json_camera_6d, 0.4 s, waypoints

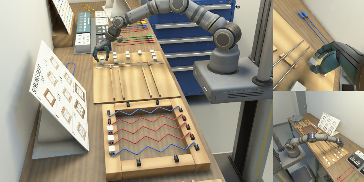R -180 -167 1678, 3 86 51, -99 9 -9, 31, tips 12 18 104, 20 61 106, 5 61 105. Base. Camera 743, -2 -86 -51
{"arm": {"position": [-0.180, -0.167, 1.678], "rotation": [0.126, 0.503, -0.855, -0.992, 0.088, -0.094], "gripper": 0.031, "thumb": [0.012, 0.018, 0.104], "index": [0.020, 0.061, 0.106], "middle": [0.005, 0.061, 0.105]}, "base": [0.000, 0.000, 0.000]}

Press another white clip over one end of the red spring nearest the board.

{"arm": {"position": [-0.180, -0.157, 1.684], "rotation": [0.125, 0.504, -0.855, -0.992, 0.086, -0.095], "gripper": 0.031, "thumb": [0.013, 0.018, 0.104], "index": [0.020, 0.061, 0.106], "middle": [0.005, 0.061, 0.105]}, "base": [0.000, 0.000, 0.000]}
